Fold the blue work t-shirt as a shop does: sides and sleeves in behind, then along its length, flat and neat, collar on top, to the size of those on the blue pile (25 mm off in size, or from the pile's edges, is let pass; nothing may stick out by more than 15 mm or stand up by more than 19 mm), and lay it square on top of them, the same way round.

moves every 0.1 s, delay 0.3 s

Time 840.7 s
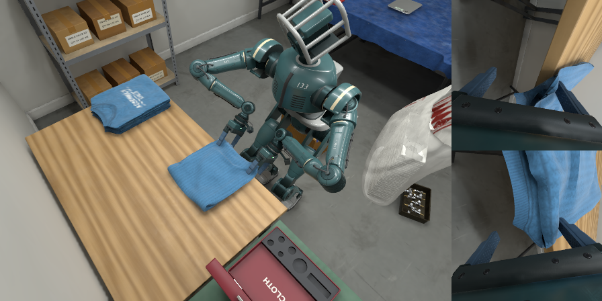C552 R500773468448569449447428456110e470711537 L533773429442569457448428455110e596717387

Re500478484
hold
hold
hold
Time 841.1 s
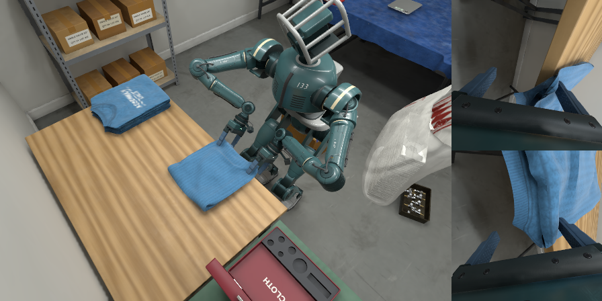C552 R500773468448569449447428456110e470708535 L533773428442569457448427455110e594714387

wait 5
R503500503503499497500 L503500501503501496500
R503495503504499496500 L504495502504501495500
R502490502 L502490501
R500486500 L500486500
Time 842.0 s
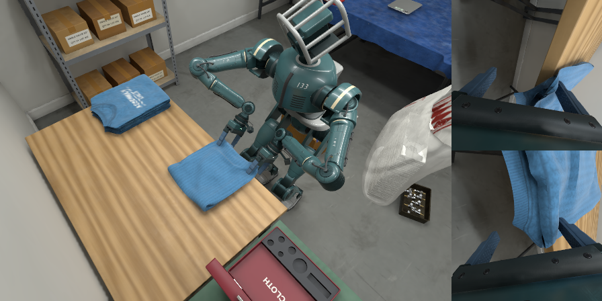C552 R500773468448569449447428455110e470705533 L533773428442569457448428455110e593713387

R498486499 L498485498500500500500
R496488497 L497487496
R493493494 L493492494
R491496492 L491497493
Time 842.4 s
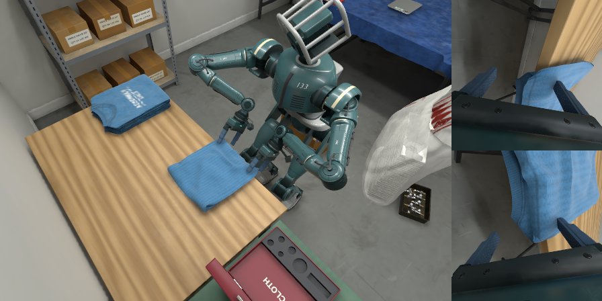C552 R500768468451572451445431453110e469702535 L534768429444573460444431453109e595710386

R494499495 L494499494
L498500498
hold
hold
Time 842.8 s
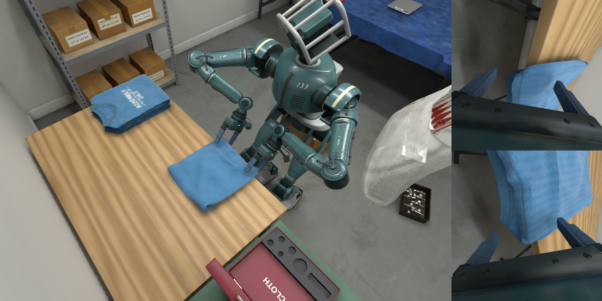C552 R497765466451573451445431453110e469699536 L531765426444572459445431453109e596707385

hold
hold
R500501499
R500502499 L500501500
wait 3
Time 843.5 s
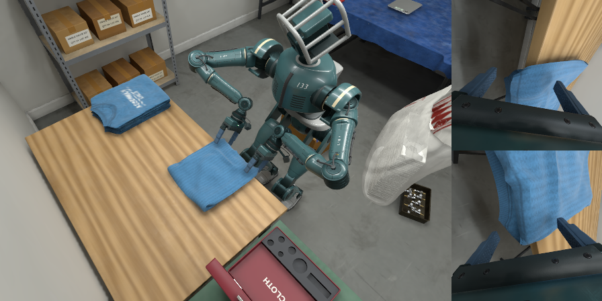C552 R497766466451572451445431453110e469698536 L531765426444572459445431453109e596707385

R499501499496500505500e501502492 L498502499496500505500e494502503
R499503496492500509500e504494477 L496503500492500509500e484498505
R500505495491500509500e514462449 L495504502492500510500e464469514
R497505496493500508500e532437426 L496505500493500508500e445443525
R490502496496501507500e534448441 L494503493495500506500e456449526
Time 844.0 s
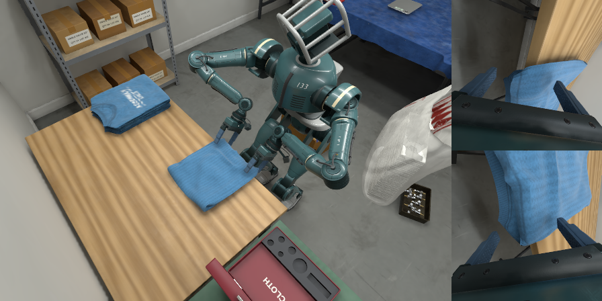C552 R497766465449570450447429454110e469699535 L531765426442570458447428455109e595707385

R486501493e518475476 L491501489e483474513
R487501491500501500500e502492500 L489501490e500490502
R489500491e496499508 L490500490500500499500
R493496494e494500511 L493496493
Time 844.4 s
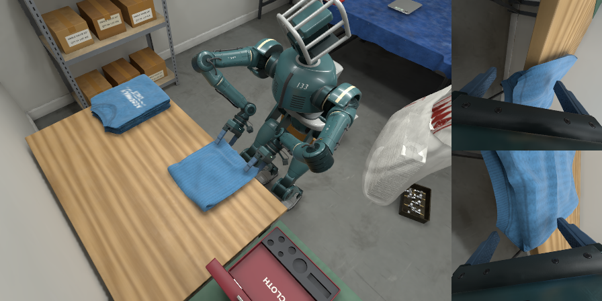C552 R495768463441557443457418462110e479680511 L528767425434557451456418463109e577690394

R497491497e495497511 L497491497
R501488500e496497511 L501488501
R503488503500500500494e496497511 L504488504500500500494
R505487504e497494509 L506487505
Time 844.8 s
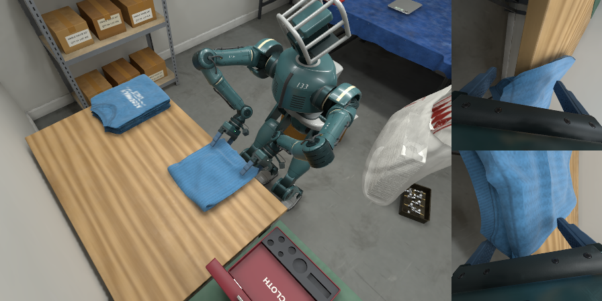C552 R490767460441557443457418463110e478678513 L524767421434557451456418463109e578686394

R505485505500500500487 L507485506500500500487
R505485504 L506485505
R505487504500500500485 L505486505500500500485
R504488503 L504488503
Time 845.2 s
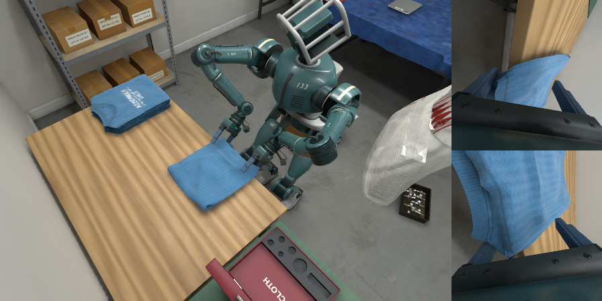C552 R491762461441557443457418463104e477676517 L525761422434557451456418463103e579683394

R502489502500500500491 L502489502500500500491
R500495500 L500494500
R497502498500500500496 L497502497500500500495
R496506497 L494507495
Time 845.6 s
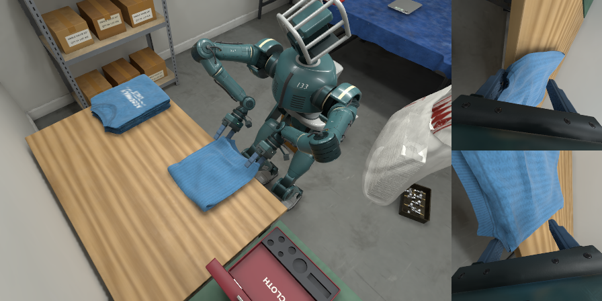C552 R493756462441557443456418463080e478672520 L528755424434557451456418463080e581679394

R497507497500500500494 L494507495499500500494
R498504498 L496504497
Re498505502 L498501499500500500500
R499499499
